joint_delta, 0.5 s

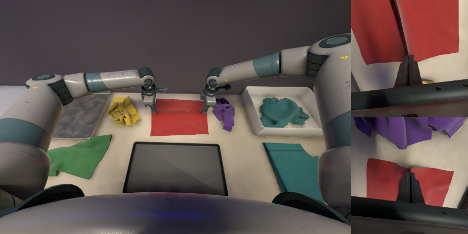R joints 93 28 -123 97 -91 58 -22, 606 -163 47, 0 0 -100, -100 0 0, 2. L joints 73 32 -92 98 74 -81 -23, 599 150 48, 0 0 -100, -100 0 0, 2. Torso joints 765. Base. Camera 129 2 678, 56 2 -83, 3 -100 0

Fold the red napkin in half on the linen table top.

R535513512525523526498502 L528509516525526470508498 B500500500
